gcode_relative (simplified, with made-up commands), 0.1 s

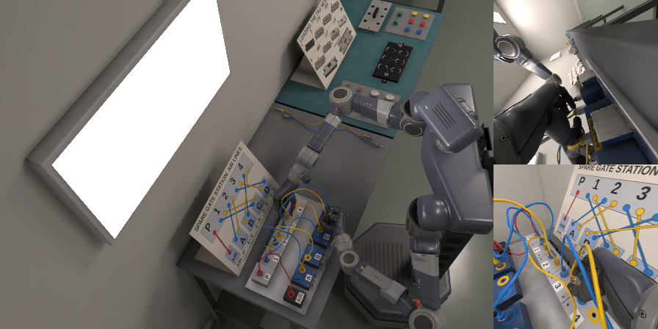R 537 101 82, -17 53 -83, 96 28 -2, 8, tips 15 30 124, 15 63 125, 6 44 74, -10 40 66, -21 39 60. L 397 84 77, 80 -56 -21, 55 83 -9, 8, tips 17 -30 106, 18 -63 108, 7 -43 74, -10 -41 66, -21 -39 59. Base. Camera 416 885 1633, 16 -53 -83, -98 -14 -11

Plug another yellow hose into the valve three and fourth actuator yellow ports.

T1 G91 G1 X0.0 Y0.0 Z0.0 A0.0 B0.0 C0.0 S4.6
T1 M100 (thumb) 0.3 4.1 0.0
T1 M100 (index) 0.3 -3.0 0.1
T2 G91 G1 X0.0 Y0.0 Z0.0 A0.0 B0.0 C0.0 S4.6
T2 M100 (thumb) 0.0 -4.7 -0.4
T2 M100 (index) 1.1 4.7 0.0
